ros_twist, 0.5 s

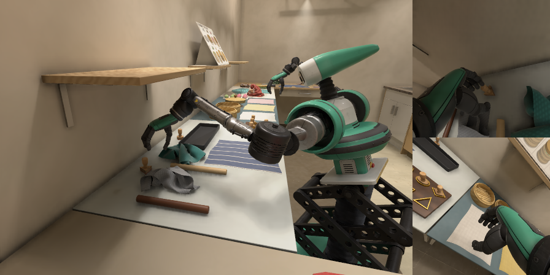R 578 -368 193, 1 0 -100, 84 54 1, 47, tips 15 16 125, 21 78 125, 4 78 125, -12 78 122, -28 80 109. L 527 609 95, 9 12 -99, -54 -83 -15, 43, tips 15 -18 125, 21 -76 126, 4 -76 125, -13 -77 121, -27 -78 109. Base. Camera -166 1050 406, 66 -67 -33, -71 -70 0

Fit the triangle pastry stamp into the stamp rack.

right_twist: {linear: {x: 0.000, y: 0.000, z: 0.000}, angular: {x: 0.00, y: 0.00, z: 0.00}}
right_gripper: {position: 0.047}
right_thumb: {thumb_x: 0.000, thumb_y: 0.000, thumb_z: 0.000}
right_index: {index_x: 0.000, index_y: 0.000, index_z: 0.000}
right_middle: {middle_x: 0.000, middle_y: 0.000, middle_z: 0.000}
right_ring: {ring_x: 0.000, ring_y: 0.000, ring_z: 0.000}
right_little: {little_x: 0.000, little_y: 0.000, little_z: 0.000}
left_twist: {linear: {x: 0.025, y: 0.082, z: -0.033}, angular: {x: -0.23, y: 0.16, z: 0.23}}
left_gripper: {position: 0.043}
left_thumb: {thumb_x: 0.000, thumb_y: 0.000, thumb_z: 0.000}
left_index: {index_x: 0.000, index_y: 0.000, index_z: 0.000}
left_middle: {middle_x: 0.000, middle_y: 0.000, middle_z: 0.000}
left_ring: {ring_x: 0.000, ring_y: 0.000, ring_z: 0.000}
left_little: {little_x: 0.000, little_y: 0.000, little_z: 0.000}
cmd_vel: {linear: {x: 0.000, y: 0.000}, angular: {z: 0.000}}
